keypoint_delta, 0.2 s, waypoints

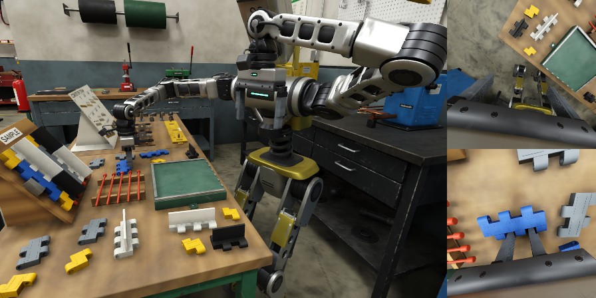R -369 396 909, 0 100 0, -38 0 92, 29. L 88 135 600, 0 100 0, -67 0 74, 110. Base. Camera 412, 1 34 94, 100 -2 0

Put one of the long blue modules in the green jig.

R500500500489500526511500473 B500500500
